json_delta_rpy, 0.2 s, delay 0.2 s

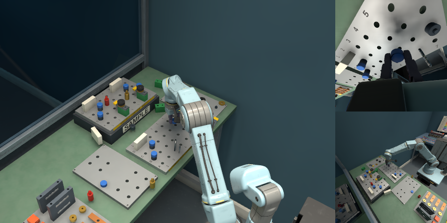R 534 -368 949, -1 0 -100, -49 -87 1, 25. Base. Camera -138 662 2070, 42 -63 -66, -81 -59 4

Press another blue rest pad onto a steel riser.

{"arm": {"position": {"x": -8.9, "y": -23.6, "z": -11.2}, "rotation": {"roll": 0.1, "pitch": 0.0, "yaw": -0.2}, "grip": 0.22}}
